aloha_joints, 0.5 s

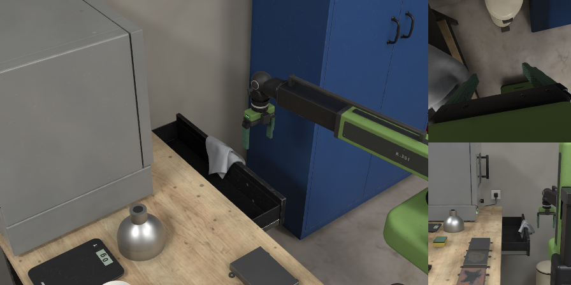R joints -10 223 0 -90 10, 782 129 842, 0 0 -100, 0 -100 0, 106. Torso joints 598. Camera -533 1293 2121, 65 -47 -59, -59 -81 0
[-0.173, 0.223, 0.003, -1.568, 0.170, 0.96, 0.598]

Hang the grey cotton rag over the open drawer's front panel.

[-0.117, 0.218, -0.005, -1.575, 0.114, 1.00, 0.598]
